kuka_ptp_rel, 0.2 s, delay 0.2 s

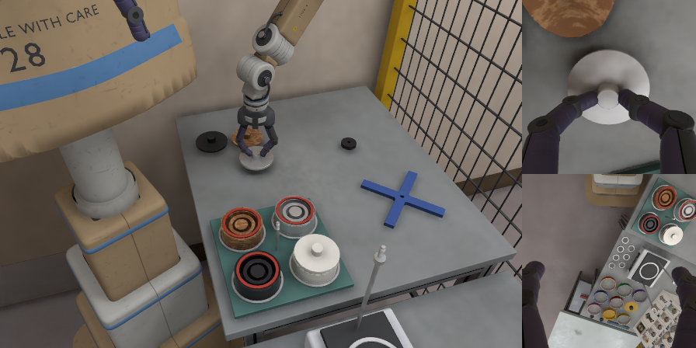R joints 150 -5 -100 83 -84 61 85, 282 -35 573, 0 0 -100, 0 100 0, 126, tips 0 -74 146, 0 74 147. L joints 19 76 -115 123 6 -45 -41, 14 390 45, -1 0 -100, 67 74 -1, 17, tips 0 17 146, 0 -18 147. Torso joints 669. Base. Camera 660 -111 740, -57 45 -69, 63 78 -1

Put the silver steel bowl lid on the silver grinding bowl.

L: PTP_REL {A1 4.50, A2 0.87, A3 2.96, A4 2.76, A5 -11.06, A6 -1.27, A7 7.50}
L: GRIP(2.5)
